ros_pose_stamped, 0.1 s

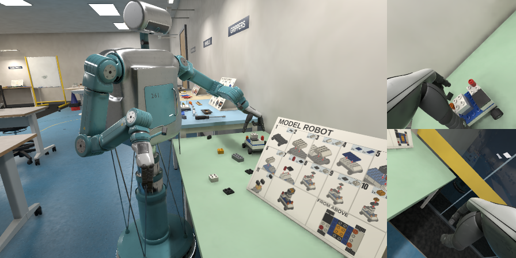R 345 -328 102, 0 0 -100, 71 -70 0, 15, tips 15 26 124, 15 68 125, 7 44 74. L 458 364 118, 0 0 -100, -75 -66 0, 70, tips 15 12 123, 16 -102 125, 6 -43 76. Base. Camera 825 -777 458, -54 80 -27, 84 55 -4
right_pose: {position: {x: 0.3448, y: -0.3282, z: 0.1018}, orientation: {x: 0.922, y: 0.388, z: 0.000, w: 0.002}}
right_gripper: {position: 0.0145}
right_thumb: {thumb_x: 0.0149, thumb_y: 0.0261, thumb_z: 0.1242}
right_index: {index_x: 0.0151, index_y: 0.0677, index_z: 0.1251}
right_middle: {middle_x: 0.0067, middle_y: 0.0436, middle_z: 0.0743}
left_pose: {position: {x: 0.4584, y: 0.3637, z: 0.1185}, orientation: {x: 0.911, y: -0.412, z: 0.000, w: 0.000}}
left_gripper: {position: 0.0696}
left_thumb: {thumb_x: 0.0148, thumb_y: 0.0123, thumb_z: 0.1229}
left_index: {index_x: 0.0156, index_y: -0.1016, index_z: 0.1251}
left_middle: {middle_x: 0.0059, middle_y: -0.0430, middle_z: 0.0757}
base: {forward: 0.0000, left: 0.0000, turn_left: 0.000}

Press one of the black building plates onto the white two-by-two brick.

right_pose: {position: {x: 0.3448, y: -0.3282, z: 0.1017}, orientation: {x: 0.922, y: 0.388, z: 0.000, w: 0.002}}
right_gripper: {position: 0.0141}
right_thumb: {thumb_x: 0.0148, thumb_y: 0.0256, thumb_z: 0.1242}
right_index: {index_x: 0.0148, index_y: 0.0676, index_z: 0.1253}
right_middle: {middle_x: 0.0066, middle_y: 0.0437, middle_z: 0.0745}
left_pose: {position: {x: 0.4584, y: 0.3637, z: 0.1184}, orientation: {x: 0.911, y: -0.412, z: 0.000, w: 0.000}}
left_gripper: {position: 0.0700}
left_thumb: {thumb_x: 0.0148, thumb_y: 0.0126, thumb_z: 0.1234}
left_index: {index_x: 0.0159, index_y: -0.1060, index_z: 0.1239}
left_middle: {middle_x: 0.0057, middle_y: -0.0429, middle_z: 0.0751}
